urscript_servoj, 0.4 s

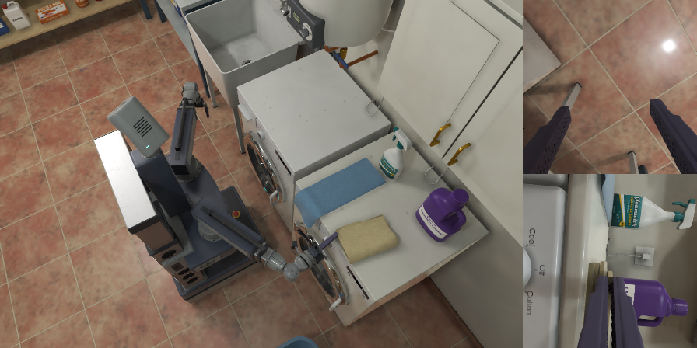R joints 64 7 7 88 -75 1, 463 -499 874, 98 19 -3, 3 1 100, 3. L joints 60 12 12 0 -90 0, 262 537 644, 0 0 -100, -86 50 0, 80. Torso joints 392. Camera 17 -845 2367, 19 44 -88, 88 -47 -5
servoj([1.1212, 0.007, 0.007, 1.5364, -1.3121, 0.0099]) # right
rq_move(245) # right
servoj([1.0480, 0.012, 0.012, 0.0031, -1.5688, -0.0042]) # left
rq_move(0) # left
set_torso([0.392])

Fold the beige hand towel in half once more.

servoj([1.1194, 0.007, 0.007, 1.5270, -1.3101, 0.0117]) # right
rq_move(226) # right
